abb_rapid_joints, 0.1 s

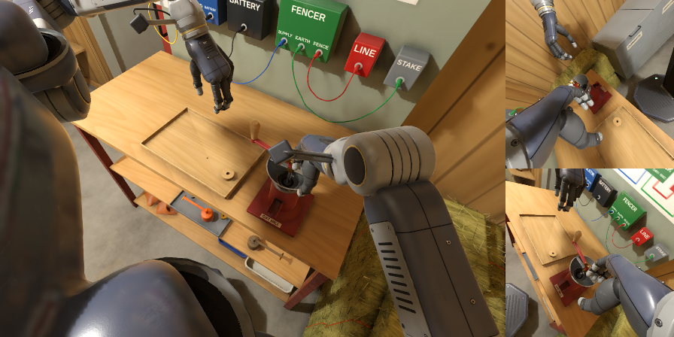R joints 55 84 -73 120 90 -71 15, 387 -88 327, -8 7 -99, 63 78 0, 45, tips 15 17 125, 21 77 125, 4 77 125, -12 77 122, -27 79 110. L joints 73 94 -75 111 119 -79 -41, 365 208 336, -1 11 -99, -15 98 11, 55, tips 15 -11 124, 24 -82 125, 6 -81 125, -10 -40 66, -22 -39 60. Torso joints 718. Base. Camera 128 -234 732, 39 44 -81, 79 -62 5
T_ROB_R: MoveAbsJ [55.1,83.9,-72.8,119.7,89.7,-70.5,15.3], vmax, fine, tool0;
T_ROB_R: g_MoveTo 45.1;
T_ROB_R: Set_thumb [15.0,16.7,124.8];
T_ROB_R: Set_index [21.0,77.0,125.4];
T_ROB_R: Set_middle [4.1,76.6,125.4];
T_ROB_R: Set_ring [-12.3,77.4,121.6];
T_ROB_R: Set_little [-27.4,79.3,109.7];
T_ROB_L: MoveAbsJ [72.9,93.6,-74.8,111.3,119.0,-79.1,-41.2], vmax, fine, tool0;
T_ROB_L: g_MoveTo 55.3;
T_ROB_L: Set_thumb [14.7,-11.3,124.1];
T_ROB_L: Set_index [24.0,-81.7,125.2];
T_ROB_L: Set_middle [6.4,-81.5,125.3];
T_ROB_L: Set_ring [-9.9,-40.3,66.1];
T_ROB_L: Set_little [-21.6,-39.4,59.7];
Set_torso [718.1];
Set_base [0.0,0.0,0.0];

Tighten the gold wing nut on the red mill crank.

Stop;
